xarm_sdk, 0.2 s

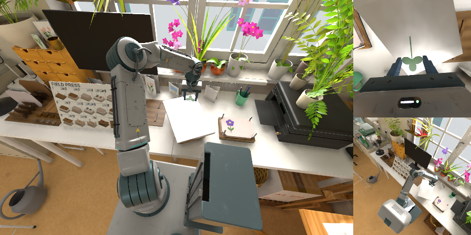R -44 -538 170, 0 0 -100, 100 5 0, 57. Base. Head -80 53. Camera -64 77 775, 10 -60 -80, -99 -17 0
arm.set_servo_cartesian([-44.1, -538.0, 169.8, -179.9, 0.1, 92.6])
arm.set_gripper_position(440)
base.move(0.0, 0.0, 0.0)
head.move(-80.2, 52.7)

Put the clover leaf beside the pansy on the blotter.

arm.set_servo_cartesian([-112.2, -525.5, 166.6, -179.8, 0.0, 92.5])
arm.set_gripper_position(395)
